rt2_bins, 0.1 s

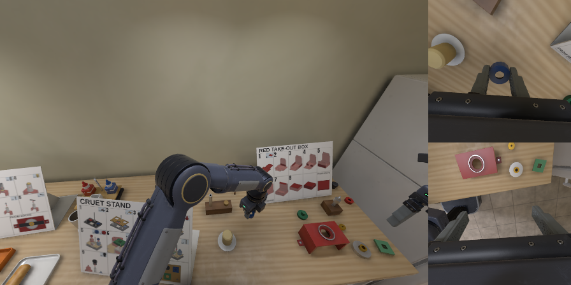R 253 -536 338, 0 0 -100, 0 -100 0, 110. L 411 -164 100, 0 0 -100, 58 -81 -1, 33. Base. Camera 59 -4 743, 80 -1 -60, -1 -100 0

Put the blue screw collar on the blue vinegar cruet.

0 128 128 128 128 128 128 0 128 128 133 128 128 128 255 128 128 128
